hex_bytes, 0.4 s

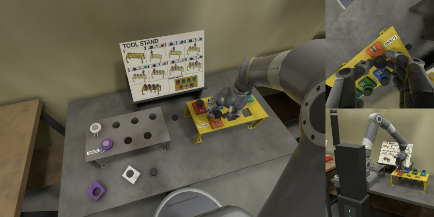R 268 617 372, -7 100 6, -90 -9 43, 32, tips 0 -28 175, 30 22 177, 0 28 178, -30 22 177. Base. Camera 839, 0 84 54, 100 0 0

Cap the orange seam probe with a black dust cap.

7FE7F383C800800800E22800800800800800800800800800800800800800800800
